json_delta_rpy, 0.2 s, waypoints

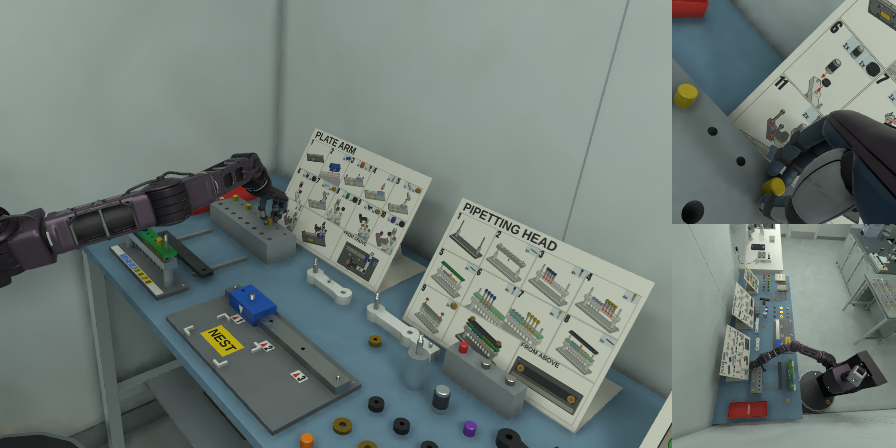R 676 -314 74, 0 0 -100, 99 -13 0, 14, tips 13 25 104, 20 52 106, 5 51 106, -8 34 55, -17 33 50. Base. Camera -433 -1224 800, 75 48 -45, 56 -82 7

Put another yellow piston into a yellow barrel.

{"arm": {"grip": 0.07, "thumb": {"thumb_x": 0.0, "thumb_y": 4.0, "thumb_z": 0.0}, "index": {"index_x": 0.0, "index_y": -6.0, "index_z": 0.0}, "middle": {"middle_x": 0.0, "middle_y": -6.0, "middle_z": 0.0}, "little": {"little_x": 0.2, "little_y": 0.0, "little_z": 0.1}}}
